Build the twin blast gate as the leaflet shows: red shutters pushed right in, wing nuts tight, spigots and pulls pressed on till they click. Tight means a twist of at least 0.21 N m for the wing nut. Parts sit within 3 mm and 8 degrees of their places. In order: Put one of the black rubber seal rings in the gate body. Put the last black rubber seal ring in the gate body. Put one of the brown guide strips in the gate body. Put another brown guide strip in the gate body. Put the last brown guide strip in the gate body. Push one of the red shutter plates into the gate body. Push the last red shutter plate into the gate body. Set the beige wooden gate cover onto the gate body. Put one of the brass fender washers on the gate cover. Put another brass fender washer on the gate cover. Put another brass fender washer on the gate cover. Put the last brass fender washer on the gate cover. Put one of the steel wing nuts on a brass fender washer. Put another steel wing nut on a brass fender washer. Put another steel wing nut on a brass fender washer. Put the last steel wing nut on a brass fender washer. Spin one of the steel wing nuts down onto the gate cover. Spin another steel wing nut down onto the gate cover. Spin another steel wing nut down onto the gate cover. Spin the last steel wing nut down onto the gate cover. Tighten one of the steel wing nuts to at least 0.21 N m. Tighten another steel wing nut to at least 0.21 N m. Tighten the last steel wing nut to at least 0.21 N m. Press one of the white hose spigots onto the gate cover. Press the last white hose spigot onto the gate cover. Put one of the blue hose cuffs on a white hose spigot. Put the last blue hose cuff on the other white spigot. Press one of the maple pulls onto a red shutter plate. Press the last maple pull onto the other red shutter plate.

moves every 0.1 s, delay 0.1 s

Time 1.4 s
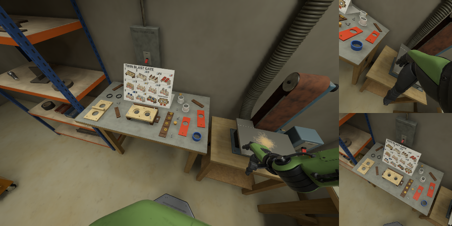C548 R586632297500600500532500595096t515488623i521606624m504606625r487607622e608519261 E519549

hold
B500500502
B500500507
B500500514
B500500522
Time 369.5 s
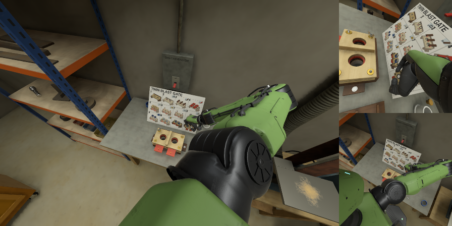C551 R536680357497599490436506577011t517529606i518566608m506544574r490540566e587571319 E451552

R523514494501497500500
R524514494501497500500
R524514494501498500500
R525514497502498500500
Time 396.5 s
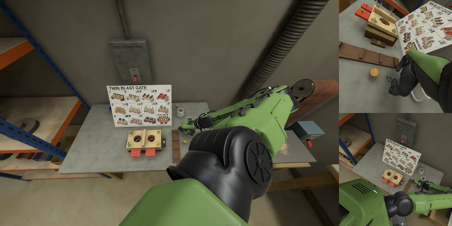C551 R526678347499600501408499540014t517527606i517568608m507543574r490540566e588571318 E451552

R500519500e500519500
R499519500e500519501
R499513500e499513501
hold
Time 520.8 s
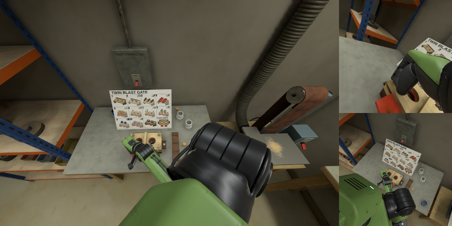C551 R434673320468594514432467565000t521544580i518545623m506543575r490540566e522636249 E451552

R500500507
R502500508
R505500508500501499500i499507502
R507500507
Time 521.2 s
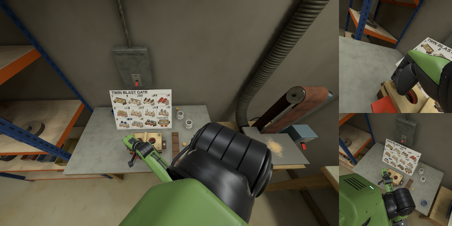C551 R435673322469594515432467565000t521544580i518544623m506543575r490540566e522636252 E451552

R508500505501501500500i499505502
R509500503i499505502
R511500502i499505501
R511500501500501499500
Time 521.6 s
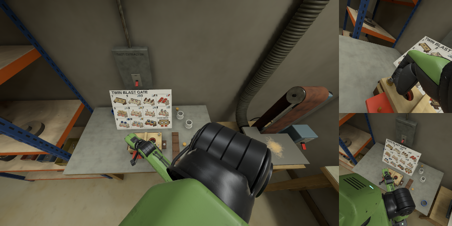C551 R438673324469594516433467566000t521544580i517550625m506543575r490540566e525637253 E451552

R511500498
R510500496
R509501494
R508501494
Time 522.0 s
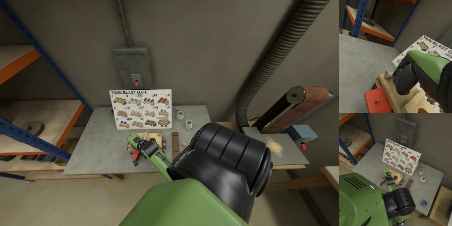C551 R441673323470594516433467566000t521544580i517550625m506543575r490540566e529636252 E451552

R506501493i500501500
R502501492
R499501492500499500500i499500500
R496500492i499500500
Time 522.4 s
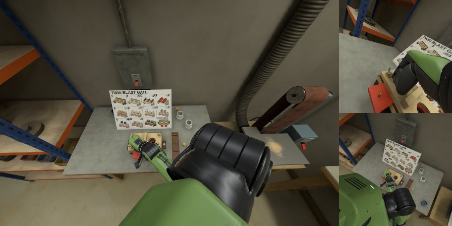C551 R443673321470594516433467566000t521544580i517550625m506543575r490540566e530636250 E451552

R494499493i500500499
R492499494500499501500i500498499
R490500495
R490500496i500501500
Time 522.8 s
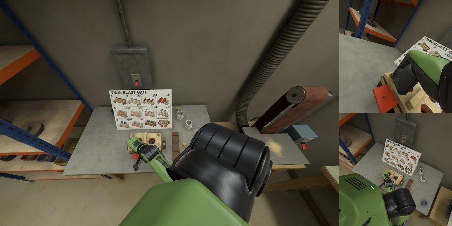C551 R441673318469594516432467565000t521544580i517546624m506543575r490540566e528635247 E451552

R490499497499499500500i500502500
R489499499
R490500502
R491500504500500501500i499507502
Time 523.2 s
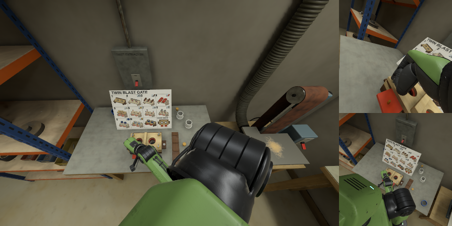C551 R437673317469594514431467565000t521544580i518544623m506543575r490540566e524635247 E451552

R493500506i498508502
R494500506i498509502
R496500507i499506501
R497500508i498507502
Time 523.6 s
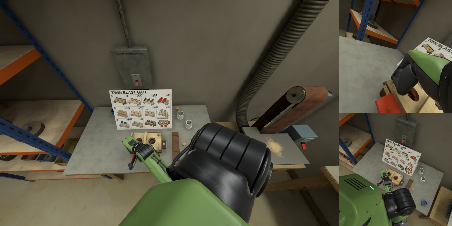C551 R434673320468594514432467565000t521544580i517546624m506543575r490540566e522636249 E451552

R500500508i499506502
R503500508
R505500508501501499500i499506501
R506501507
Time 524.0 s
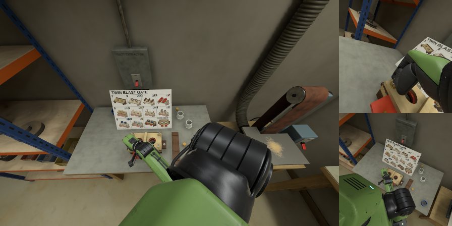C551 R435673323469594515432467565000t521544580i517549625m506543575r490540566e523637252 E451552

R506501505
R507501504i499505501
hold
hold
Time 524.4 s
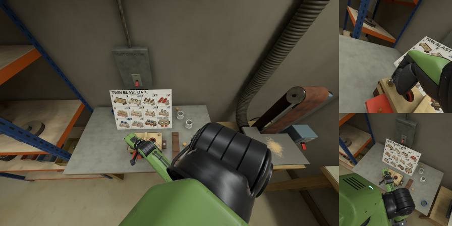C551 R437673324469594516432467566000t521544580i517549625m506543575r490540566e525637254 E451552

Ri499505501
R502501501500500500500i499505501
hold
R500500500i499505501
R496499498
R495496497499499500500i499505501
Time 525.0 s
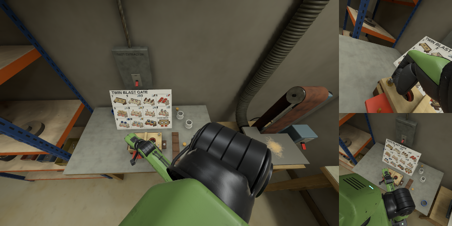C551 R437673324469594516432467566000t521544580i517550625m506543575r490540566e525637254 E451552

R496491497i499502500
R497485496i500499500
R498482496i500499500
R503486499500500501500
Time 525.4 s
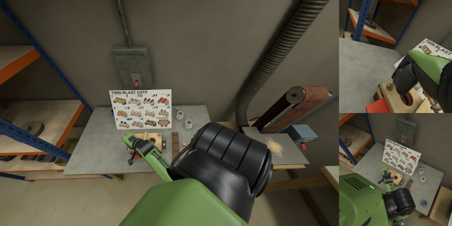C551 R435668323469594515432467565000t521544580i517548625m506543575r490540566e523637252 E451552

R508493503501501501500
R513496507502502501500
R516495508502503502500
R520493508502503503500
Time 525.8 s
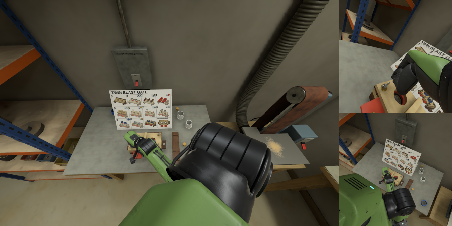C551 R439665325468593517434465566000t521544580i517548625m506543575r490540566e525637253 E451552

R523490508503503503500
R525487508503503504500
R525485507503503504500
R526488506503501503500
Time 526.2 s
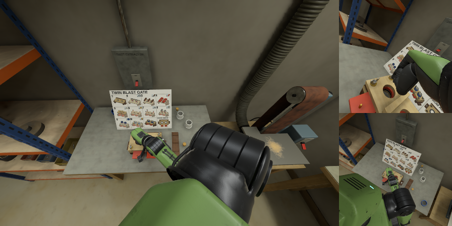C551 R447661328465591522438460567000t521544580i517548625m506543575r490540566e537636255 E451552

R527494506503500501500
R527497505502499500500
R528497505502498500500
R528495504503496500500
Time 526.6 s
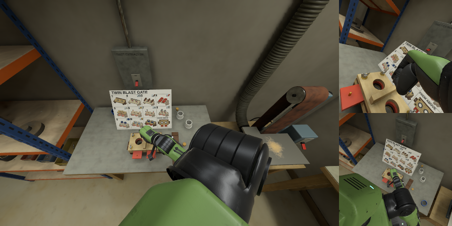C551 R460657330462589525439455566000t521544580i517548625m506543575r490540566e552632261 E451552

R528495503502495500500
R527496501502493499500
R525498500502491498500
R522499499502490497500
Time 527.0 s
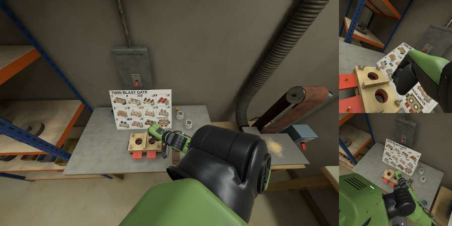C551 R472655331460588525433454558000t521544580i517548625m506543575r490540566e572622272 E451552

R520499498501489497500
R517498498501488496500
R515497498502487496500
R512496497501486496500
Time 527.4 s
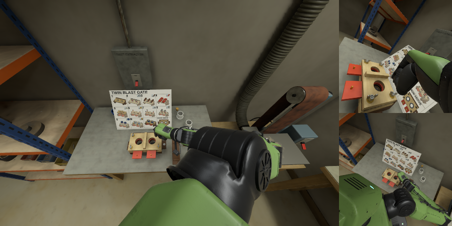C551 R480654330461590520422456545000t521544580i517548625m506543575r490540566e586607287 E451552

R511497495500485496500
R509497495501484497500
R507496497501484497500
R505495498501484497500
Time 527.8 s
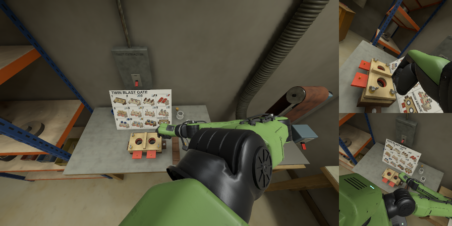C551 R485653328462592513412460525000t521544580i517548625m506543575r490540566e590590303 E451552

R503494497501484497500
R503494496501484497500
R503494496500484496500
R502493496501484497500
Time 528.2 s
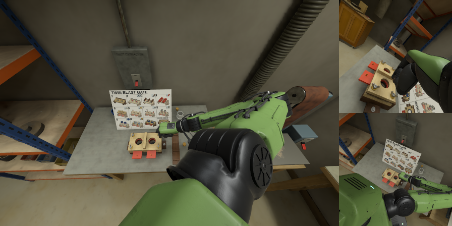C551 R486651327463593506407463506000t521544580i517548625m506543575r490540566e587576317 E451552

R499492497501484498500
R498492498501485498500
R498491498501484498500
R499491497501484498500
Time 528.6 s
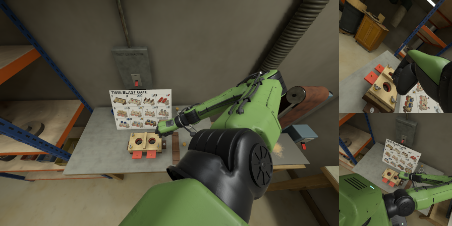C551 R486648325467594499407467483000t521544580i517548625m506543575r490540566e580564329 E451552

R499491496501484497500
R498490496501484497500
R498489497501484498500
R498489498501484499500
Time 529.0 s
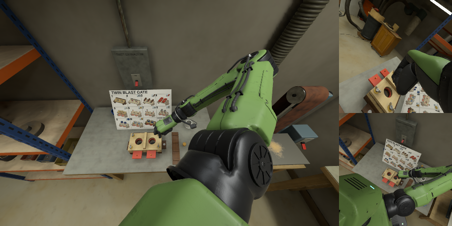C551 R486643323472596492414471458000t521544580i517548625m506543575r490540566e570553338 E451552

R498488498502484499500
R498488498502484499500
R498488497501484498500
R497489497501484498500
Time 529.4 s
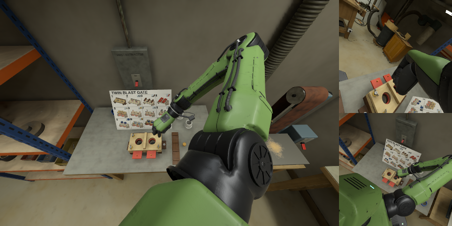C551 R485639322475596488426474438000t521544580i517548625m506543575r490540566e559543343 E451552

R497488498501484498500
R498487499501484498500
R498486499501484498500
R498486499501485498500
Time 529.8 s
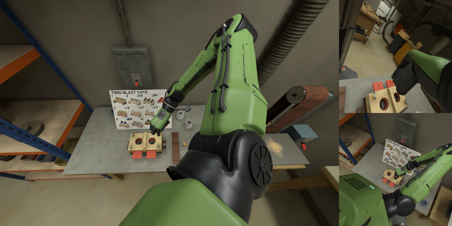C551 R484633321482597485442477422000t521544580i517548625m506543575r490540566e547534346 E451552

R498485498501484498500
R499486498501485498500
R499487498500487497500
R499490499500489498500
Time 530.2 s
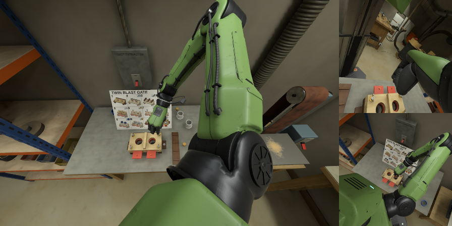C551 R484628320488598483460480411000t521544580i517548625m506543575r490540566e534526346 E451552

R499493499500492498500
R500496499500496499500
R500498500
hold
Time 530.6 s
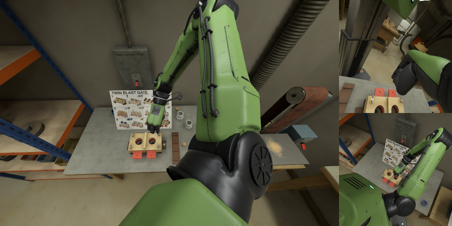C551 R484625320492598482469481407000t521544580i517548625m506543575r490540566e527521346 E451552

hold
hold
R500502500e500503500
R500507500e499508500
